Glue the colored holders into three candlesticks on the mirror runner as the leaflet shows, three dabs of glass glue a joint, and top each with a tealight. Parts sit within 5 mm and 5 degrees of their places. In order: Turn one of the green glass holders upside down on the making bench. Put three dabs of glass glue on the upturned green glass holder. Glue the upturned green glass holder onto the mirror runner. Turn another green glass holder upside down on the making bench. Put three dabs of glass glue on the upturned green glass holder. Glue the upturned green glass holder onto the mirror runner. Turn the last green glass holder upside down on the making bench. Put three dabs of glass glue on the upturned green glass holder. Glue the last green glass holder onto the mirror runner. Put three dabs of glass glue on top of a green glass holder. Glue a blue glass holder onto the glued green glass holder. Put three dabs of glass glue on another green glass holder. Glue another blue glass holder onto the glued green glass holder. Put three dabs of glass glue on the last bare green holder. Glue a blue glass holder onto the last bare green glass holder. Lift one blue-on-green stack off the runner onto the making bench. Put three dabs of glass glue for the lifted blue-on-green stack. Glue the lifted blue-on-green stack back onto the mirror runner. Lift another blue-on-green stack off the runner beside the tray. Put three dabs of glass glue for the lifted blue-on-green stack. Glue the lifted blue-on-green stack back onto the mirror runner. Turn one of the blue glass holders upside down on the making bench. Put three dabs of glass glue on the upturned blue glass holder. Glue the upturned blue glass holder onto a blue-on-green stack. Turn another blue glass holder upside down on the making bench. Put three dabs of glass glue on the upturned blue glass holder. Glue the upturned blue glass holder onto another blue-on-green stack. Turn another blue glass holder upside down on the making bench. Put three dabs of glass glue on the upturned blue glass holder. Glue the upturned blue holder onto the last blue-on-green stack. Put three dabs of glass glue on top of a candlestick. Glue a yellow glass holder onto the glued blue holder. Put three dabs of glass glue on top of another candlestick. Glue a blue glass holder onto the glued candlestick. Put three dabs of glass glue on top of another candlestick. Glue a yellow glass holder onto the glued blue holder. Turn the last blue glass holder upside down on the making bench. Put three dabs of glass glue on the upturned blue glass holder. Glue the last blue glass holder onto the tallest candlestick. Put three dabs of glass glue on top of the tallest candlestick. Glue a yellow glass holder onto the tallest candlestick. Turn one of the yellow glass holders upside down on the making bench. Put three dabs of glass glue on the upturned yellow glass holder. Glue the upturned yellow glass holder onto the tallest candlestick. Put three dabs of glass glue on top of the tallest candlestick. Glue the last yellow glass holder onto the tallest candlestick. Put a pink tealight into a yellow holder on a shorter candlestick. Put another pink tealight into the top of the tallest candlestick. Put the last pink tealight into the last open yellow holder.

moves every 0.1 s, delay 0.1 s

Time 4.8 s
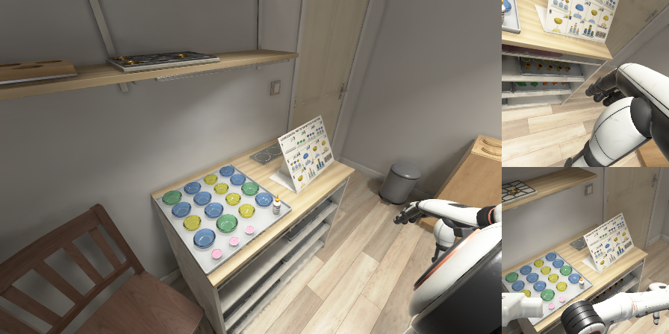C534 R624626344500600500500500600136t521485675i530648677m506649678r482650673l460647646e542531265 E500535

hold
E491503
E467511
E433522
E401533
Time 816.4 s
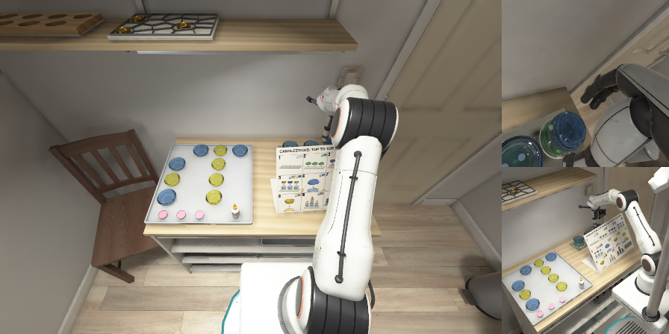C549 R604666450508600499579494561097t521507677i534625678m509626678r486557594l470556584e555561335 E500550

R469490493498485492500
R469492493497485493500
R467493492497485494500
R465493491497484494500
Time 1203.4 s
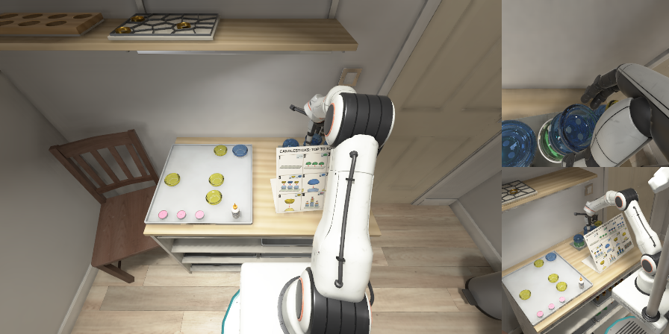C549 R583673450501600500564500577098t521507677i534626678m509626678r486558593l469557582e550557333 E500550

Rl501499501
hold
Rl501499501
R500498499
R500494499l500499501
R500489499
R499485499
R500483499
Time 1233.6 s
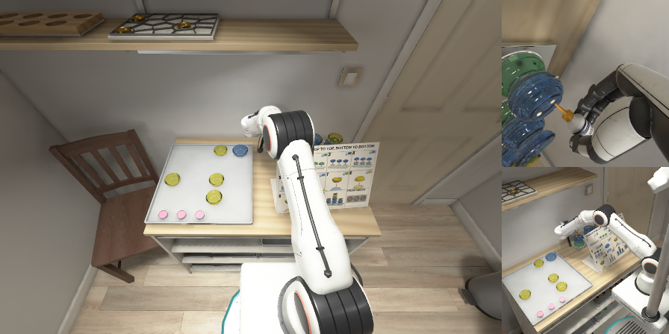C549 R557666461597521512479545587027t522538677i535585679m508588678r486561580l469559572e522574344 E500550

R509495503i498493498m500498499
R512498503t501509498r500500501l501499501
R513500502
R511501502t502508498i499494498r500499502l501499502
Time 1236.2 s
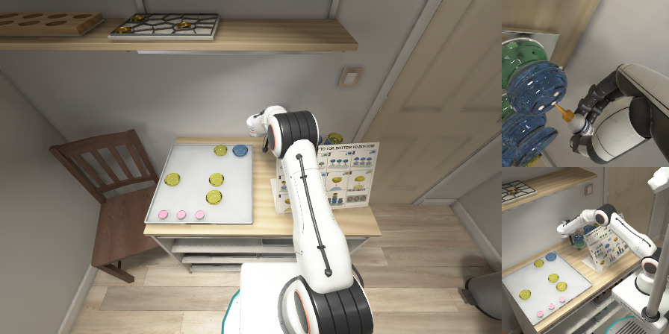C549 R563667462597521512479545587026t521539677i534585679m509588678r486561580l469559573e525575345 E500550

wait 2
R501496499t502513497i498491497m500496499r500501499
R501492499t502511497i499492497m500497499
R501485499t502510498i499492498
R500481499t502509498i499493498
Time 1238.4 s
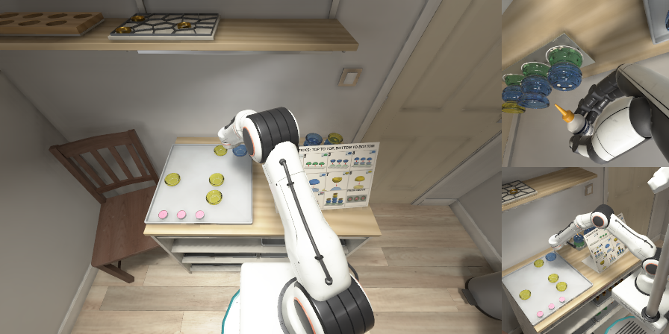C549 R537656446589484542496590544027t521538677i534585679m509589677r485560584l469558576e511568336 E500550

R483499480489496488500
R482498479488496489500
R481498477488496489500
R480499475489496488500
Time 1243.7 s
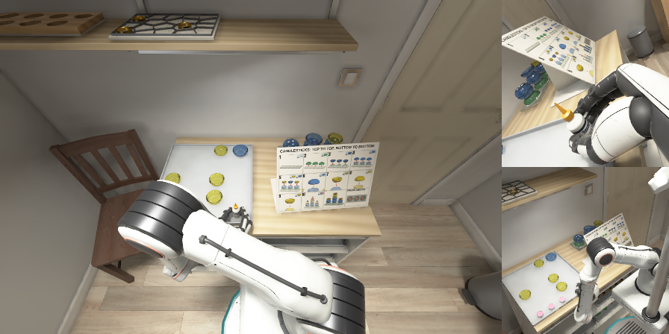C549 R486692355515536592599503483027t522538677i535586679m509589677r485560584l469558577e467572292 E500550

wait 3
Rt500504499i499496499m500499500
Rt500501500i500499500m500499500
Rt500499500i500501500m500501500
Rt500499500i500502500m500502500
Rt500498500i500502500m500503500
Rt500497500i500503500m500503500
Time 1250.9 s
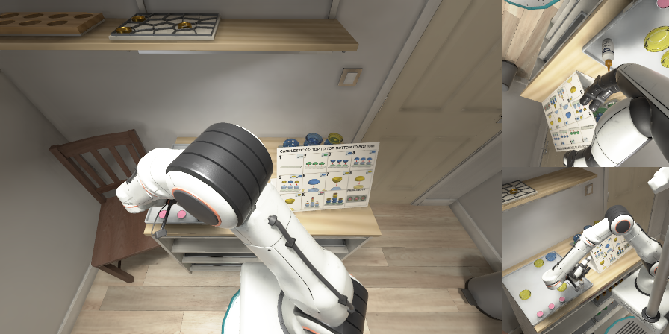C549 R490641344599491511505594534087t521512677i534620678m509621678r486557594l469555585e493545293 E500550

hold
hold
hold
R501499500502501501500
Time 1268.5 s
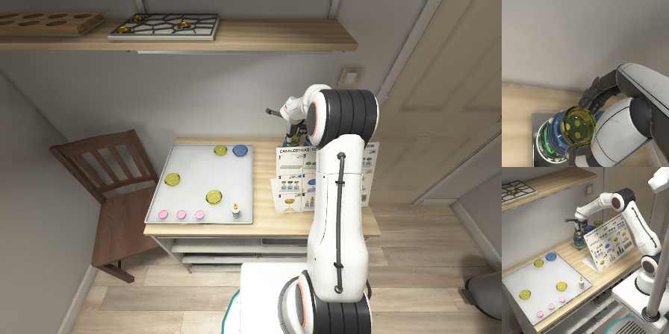C549 R555673449501600501553499585070t521520676i534612678m509611678r486560582l469558574e540553330 E500550

hold
Rt500504500i499498500m500498500
Rt500501500i500499500m500499500r500501500
Rt500499500i500501500m500501500
Rt500499500i500501500m500501500
Rt500498500i500502500m500502500
Rt500497500i500503500m500503500
Rt500494500i500506500m500506500r500499501l500499501
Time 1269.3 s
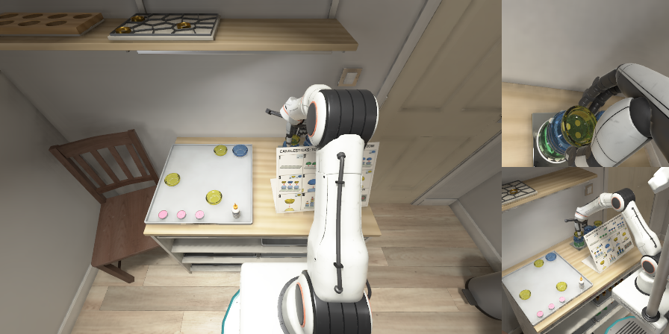C549 R555673449501600501553499585073t521519677i534613678m509613678r486560583l469558575e540553330 E500550

Ri500507500m500507500r500497504l501497504
Rr500497505l501497504
Rr500497505l501497504
Ri499500500r500498504l500500502
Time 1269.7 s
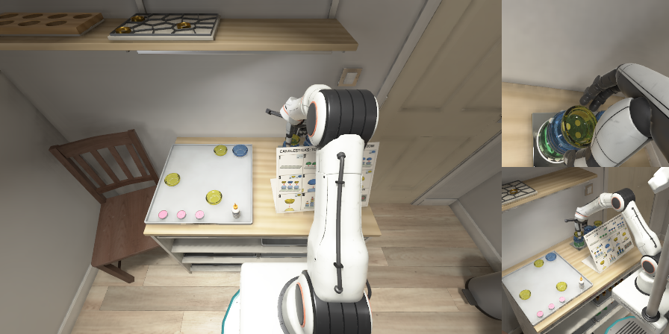C549 R555673449501600501553499585086t521513677i534620678m509620678r486557586l470555578e540553330 E500550

Rr500500503l500500503
Rr500500503
Rl501500503
Rr500501502
Rr500501502l500501502
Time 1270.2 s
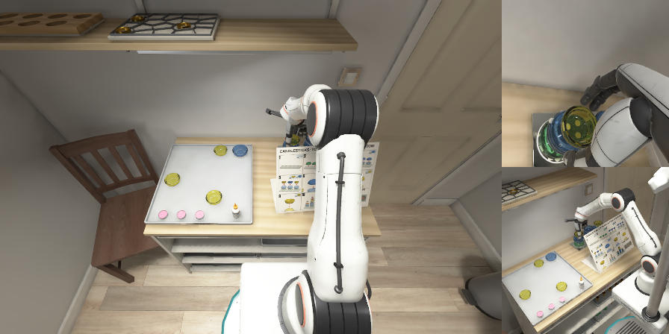C549 R555673449501600501553499585087t521513677i533621678m509621678r486556592l470555583e540553330 E500550

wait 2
R501498499
R501495498
R500491498
R500487498
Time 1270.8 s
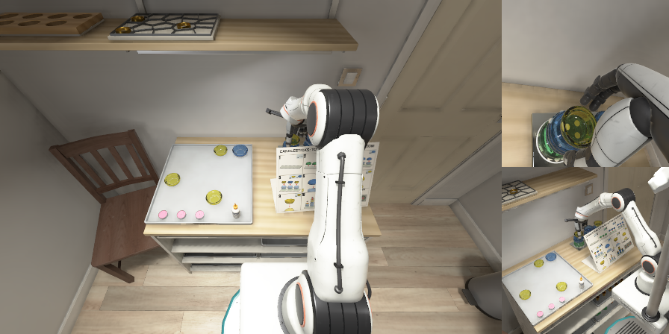C549 R555672449501600501553499585087t521513677i533621678m509621678r486557594l470555584e540553330 E500550

R500484499
R500482499
R500484499
R500487499
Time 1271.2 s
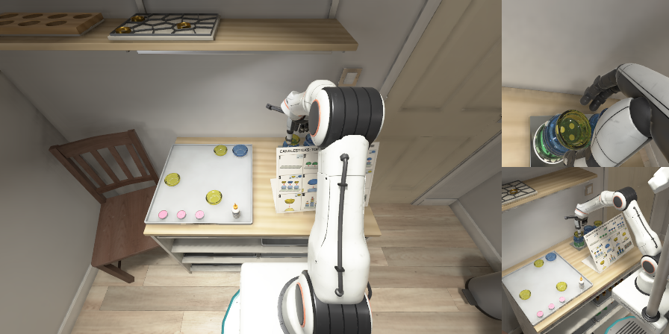C549 R555666449501600501553498585087t521513677i533621678m509621678r486557594l470555584e540550327 E500550

R500491499
R500495499
hold
hold
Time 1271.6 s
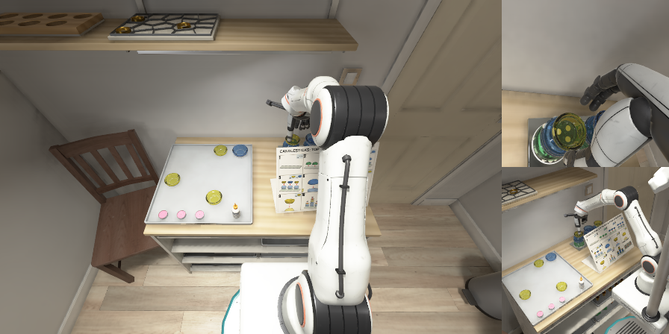C549 R555662449501600501553499585087t521513677i533621678m509621678r486557594l470555584e540549326 E500550

hold
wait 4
R497498499500498498500
R493497499501497497500
R488494500501494495500
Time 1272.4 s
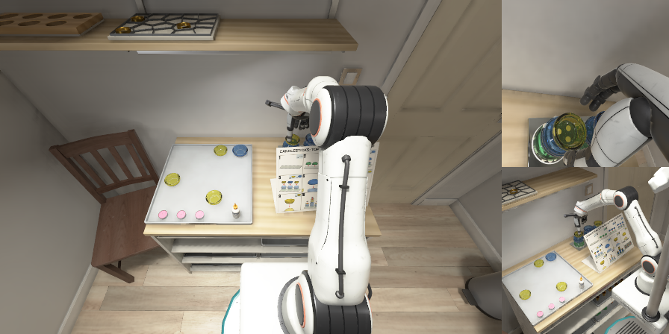C549 R554662449502600501551498586087t521513677i533621678m509621678r486557594l470555584e540549326 E500550

R483492501501491492500
R479490502502489490500
R476491502502487489500
R475493503502486489500
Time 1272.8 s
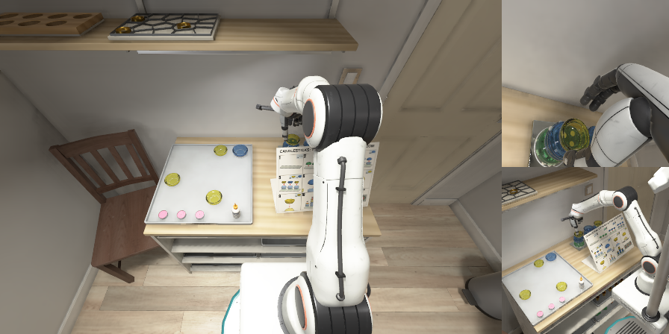C549 R547659450514599505538490592087t521513677i533621678m509621678r486557594l470555584e537548324 E500550

R476496503502487489500
R477500503502487490500
R477503503501486490500
R479506503501487490500
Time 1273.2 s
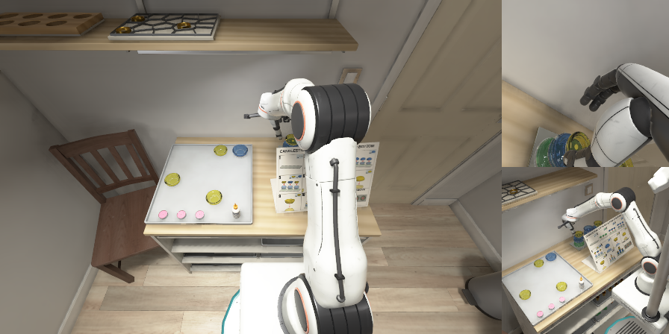C549 R537657452529595512516483597087t521513677i533621678m509621678r486557594l470555584e532547323 E500550

R480508503501487490500
R483509503501488491500
R486507503500490493500
R491505501500493495500
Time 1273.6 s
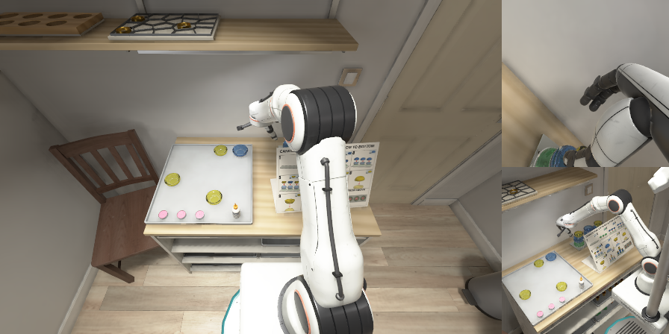C549 R529661454540590519495482598087t521513677i533621678m509621678r486557594l470555584e528549325 E500550

R495502500501496498500
hold
R501499499500499500500
hold
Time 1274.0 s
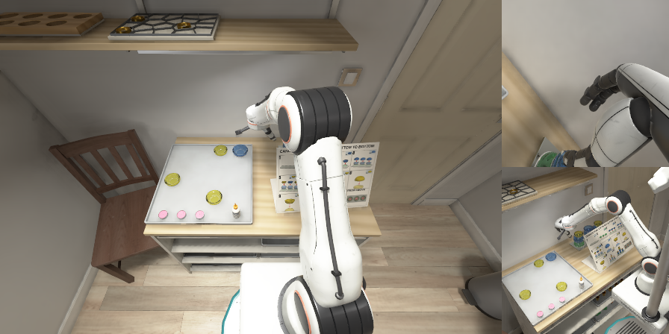C549 R527662455542588521489482598087t521513677i533621678m509621678r486557594l470555584e527550326 E500550

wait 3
Rt500499500i500501500m500499499
Rt500493501i497508501m499483494
Rt500483501i493518501m498458473
Rt500480500i492519500m499450448
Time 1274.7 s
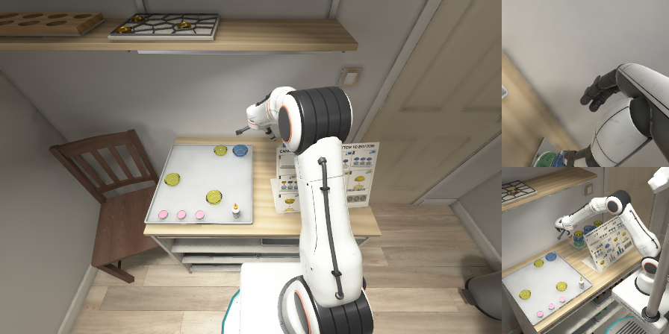C549 R528662455542588521489482598088t521510677i533623679m509616676r486557594l470555584e527550326 E500550

Rt501483498i492517497m501462444
Rt501488498m502484463
Rt500493498i497505498
Rm500499492
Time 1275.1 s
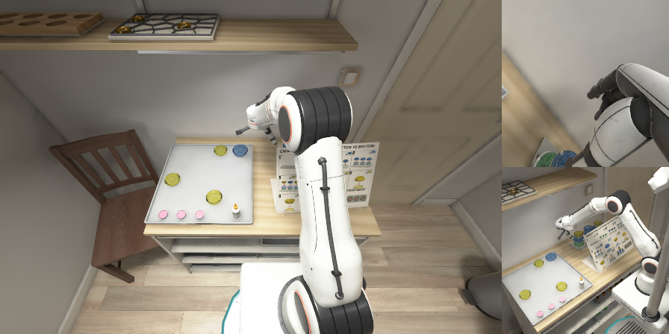C549 R528662455542588521489482598095t522488676i523647677m508562615r486557594l470555584e527550326 E500550

Rm500501494
hold
R499501499t500511502i500488502
R495503500500498499500t500517502i500483502
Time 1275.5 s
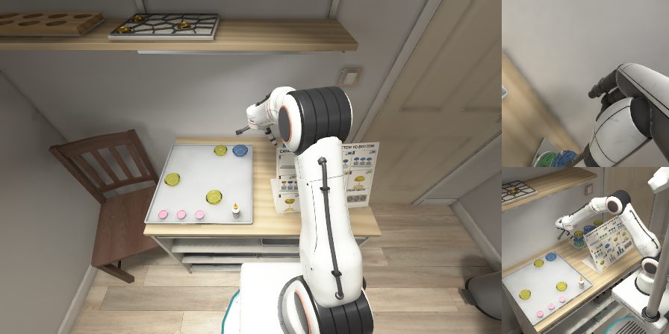C549 R528662455542588521489482598099t521484675i522648676m509562606r486557594l470555584e527550326 E500550

R490507501500494496500t500516501i500485501
R485511502500491494500t500511500i500490500
R480514502500488493500t500504500i500496500
R476516501500486492500t500502500i500499500
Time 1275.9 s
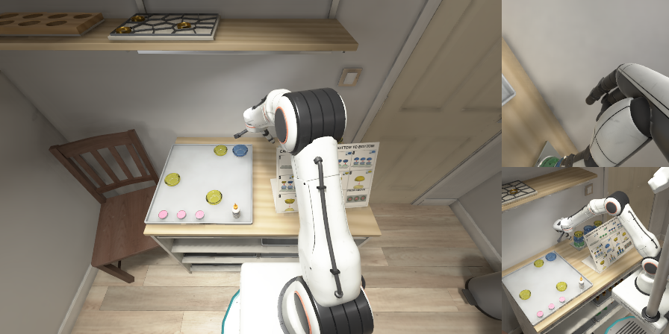C549 R523665456545586524480483597071t521503677i522629678m509562606r486557594l470555584e525552328 E500550

R474516499500485491500t500506500i500496500m500500497r500501498l500500498
R472516498500484491500t500501500i500499500m500499500r499500500l500500501
R471513496500484492500t500501500i500498500l500500501
R470511494500484492500i500501500m500500502r500500501
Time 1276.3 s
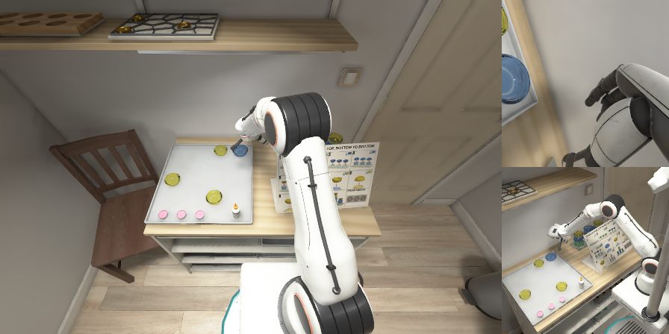C549 R512672457550579535457488589064t521508677i522625678m509562604r486557593l470555584e521556330 E500550

R469508492501484493500
R468506489501484493500
R468507489500485494500
R469508490500486494500
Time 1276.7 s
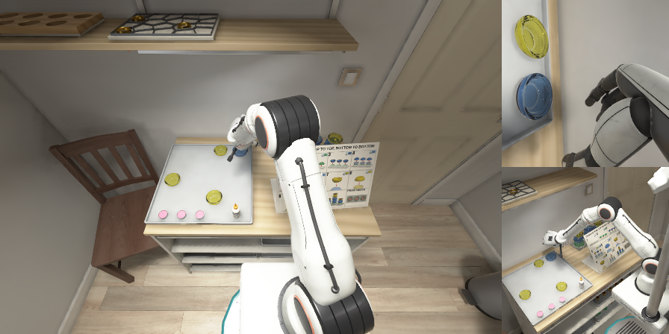C549 R498676454550573547436495576065t522507677i522626678m509562606r486557594l470555585e517557330 E500550

R475512491501488496500
R483515493501492498500
R490517495500495499500
R495517497500497499500
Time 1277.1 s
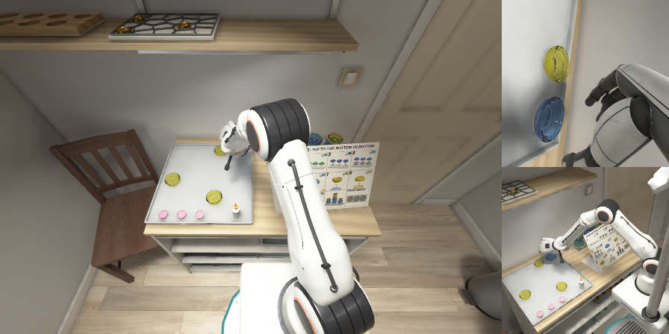C549 R486681451546569556423500564065t522507677i522626678m509562606r486557594l470555585e513560331 E500550

R499513498
R500508499
R501502500
hold
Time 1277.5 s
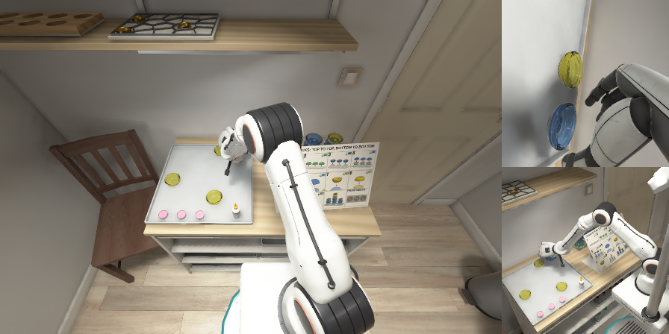C549 R485688451546568557422501562065t522507677i522626678m509562606r486557594l470555585e511563333 E500550

hold
R501499499
hold
R501501499
R501503498
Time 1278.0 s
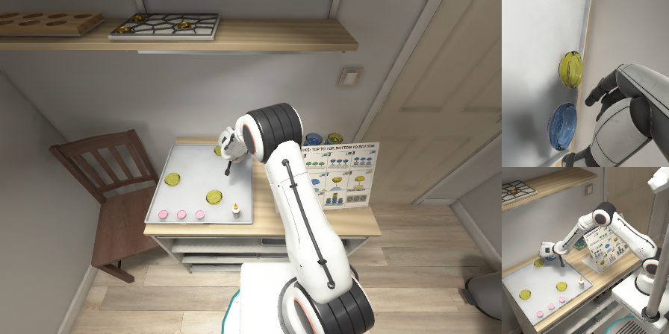C549 R485688451546568557422500562065t522507677i522626678m509562606r486557594l470555585e511563333 E500550

R502507498
R502510497500499500500
R502510498
R501507498
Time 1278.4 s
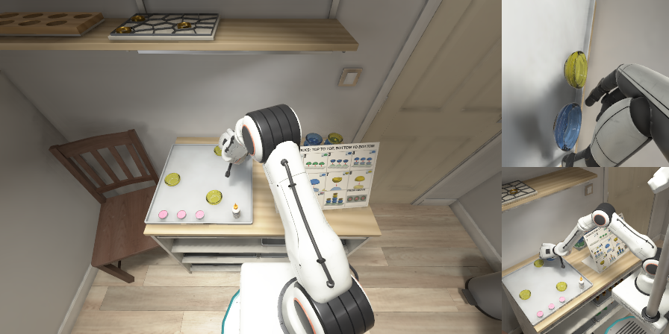C549 R485691450545568557421501562065t522507677i522626678m509562606r486557594l470555585e511565334 E500550

R501505499
R501505499
R502504499
R501502499
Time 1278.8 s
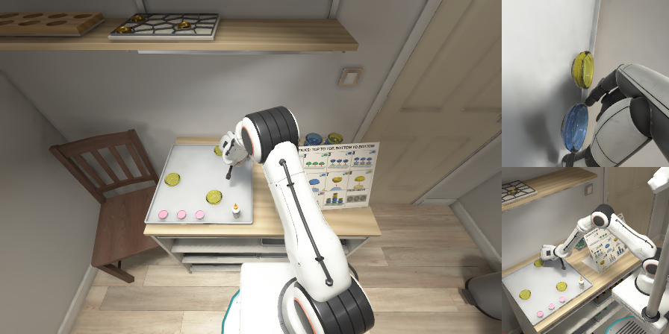C549 R485694450545568557421501562065t522507677i522626678m509562606r486557594l470555585e511567335 E500550

R501500499
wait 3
Rt500502500i500498500
Rt500504500i500496500
Rt500504500
Rt500504500i500496500
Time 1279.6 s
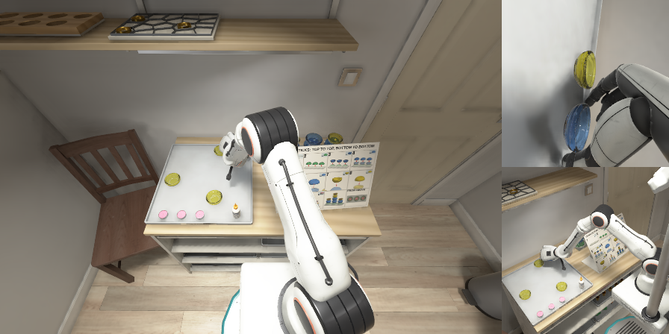C549 R485695450545568557421501561063t522509677i522624678m509562606r486557594l470555585e511567336 E500550

Rt500504500i500496500
Ri500496500
Rt500504500i500496500
Rt500504500i500496500
Rt499500500i500499500
Rt500504500i500495500m500500498r500500499l501500499
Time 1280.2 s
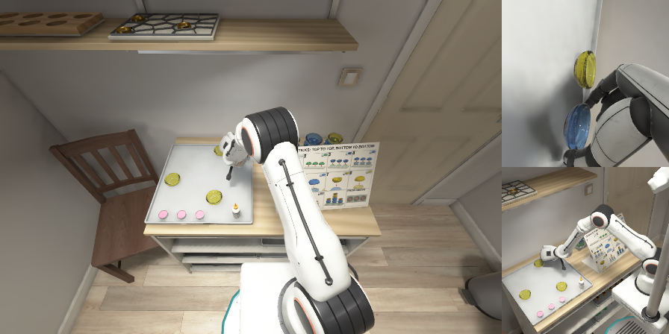C549 R485695450545568557421501561054t522514677i522618678m509562606r486557594l470555585e511567336 E500550

Rt500509499i500490499m500499495r500500496l501500496
Rt501512499i501488499
Rm500500495r500500496l501501496
Rt501514499i501487499m500500495r500500496l501501496
Rt500514499r500500496
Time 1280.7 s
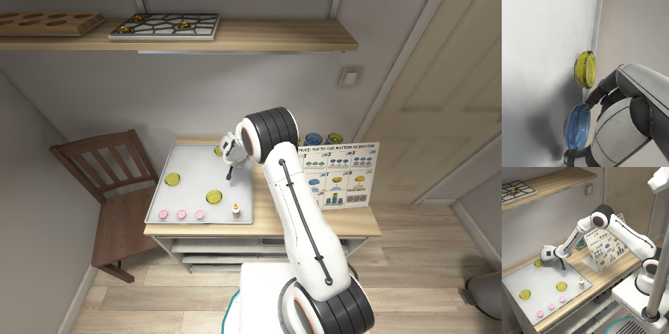C549 R485695450545568557421501561052t522515676i522616678m509561601r486557589l470556581e511567336 E500550

R501498499m500500496r500501496l500501497
R501495499m500500496r500501496l500501497
R501490499m500500496r500501496l500501497
R501485499m500500496r499501496l500501497
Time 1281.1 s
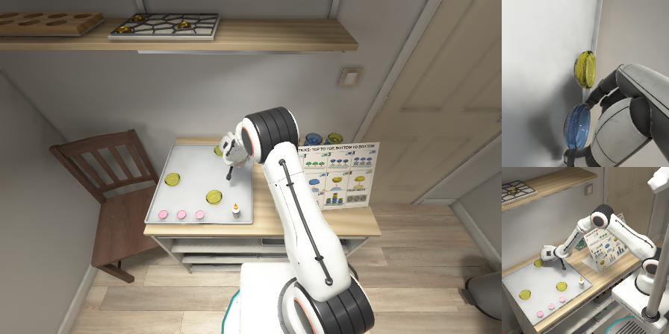C549 R486695450545568557421501561052t522515676i522616678m509561595r486558584l470557576e511567335 E500550

R501483499
R501481499500501501500m500501497r499502498l500501498
R501480501502502502500
R501483503504503502500m500502499r500502499l500501499
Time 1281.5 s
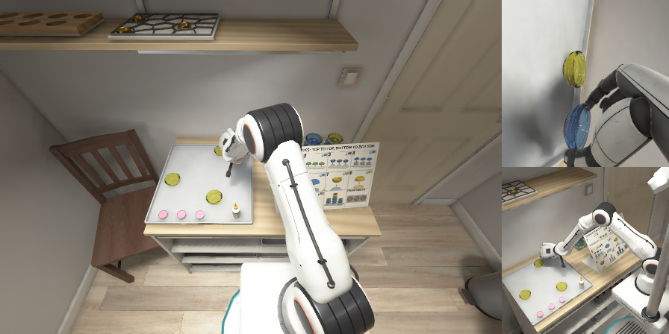C549 R486688450545569557421500562052t522515676i522616678m509562590r486559581l469559573e512563333 E500550

R502486507507506504500
R502489510510508506500
R502490511512509507500
R503490510512510507500
